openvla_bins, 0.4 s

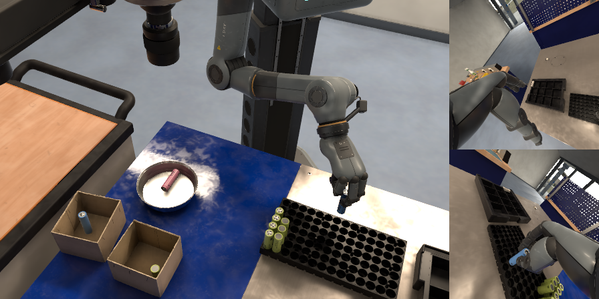R 262 98 925, 3 79 61, 28 58 -76, 9, tips 17 34 124, 25 60 125, 6 58 125, -14 42 56. L 444 -158 667, -1 70 71, -35 -67 65, 96, tips 17 13 122, 29 -106 123, 6 -107 125, -18 -107 121. Camera 841, 1 -70 -71

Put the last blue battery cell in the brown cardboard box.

85 109 104 129 130 128 0 128 128 128 128 128 128 128 127 128 128 129 128 128 128 128 128 128 128 255 128 128 128 128 128 128 128 128 128 128 128 128
